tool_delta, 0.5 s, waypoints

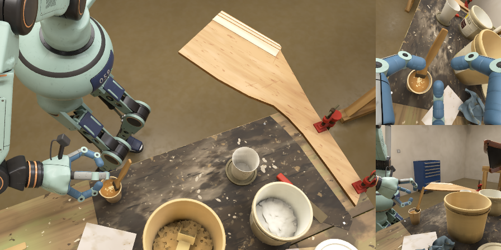R -175 870 347, 86 48 20, 25 -3 -97, 41, tips 0 -29 132, 25 14 133, -25 14 133. Camera 1832, 3 87 49, 100 -3 0

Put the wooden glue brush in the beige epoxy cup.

R525506462500500500558t500470513i531518513m469518513
